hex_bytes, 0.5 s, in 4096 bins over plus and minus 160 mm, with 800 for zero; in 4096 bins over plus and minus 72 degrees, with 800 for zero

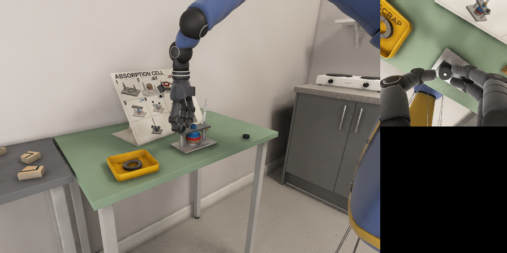R -28 273 771, 1 100 0, 32 -1 95, 29, tips 0 -27 158, 15 25 160, -15 25 160. Base. Camera 359, 0 33 94, 100 -1 0

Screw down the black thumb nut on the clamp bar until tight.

7F080380C803806240D938008288008007CC8018007C5801800800800
